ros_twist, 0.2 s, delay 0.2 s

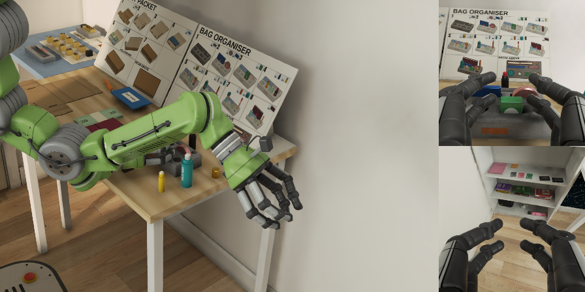R 452 -678 227, 32 -75 -58, -92 -39 0, 23, tips 18 -20 146, 18 19 147, -18 20 146, -18 -20 146. L 495 -137 80, 99 13 0, 13 -99 1, 44, tips 18 30 146, 18 -30 146, -18 -31 147, -18 31 147. Base. Camera -134 -1261 878, 50 69 -53, 83 -56 6

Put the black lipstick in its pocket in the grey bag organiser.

right_twist: {linear: {x: 0.021, y: 0.082, z: 0.008}, angular: {x: 0.04, y: 0.03, z: 0.04}}
right_gripper: {position: 0.028}
right_thumb: {thumb_x: 0.000, thumb_y: -0.014, thumb_z: -0.001}
right_index: {index_x: 0.000, index_y: 0.015, index_z: -0.005}
right_middle: {middle_x: 0.000, middle_y: 0.008, middle_z: 0.000}
right_ring: {ring_x: 0.000, ring_y: -0.010, ring_z: 0.000}
left_twist: {linear: {x: 0.019, y: 0.098, z: 0.020}, angular: {x: -0.40, y: 0.31, z: 0.37}}
left_gripper: {position: 0.045}
left_thumb: {thumb_x: 0.000, thumb_y: 0.000, thumb_z: 0.000}
left_index: {index_x: 0.000, index_y: 0.000, index_z: 0.000}
left_middle: {middle_x: 0.000, middle_y: 0.000, middle_z: 0.000}
left_ring: {ring_x: 0.000, ring_y: 0.000, ring_z: 0.000}
cmd_vel: {linear: {x: 0.000, y: 0.000}, angular: {z: 0.00}}
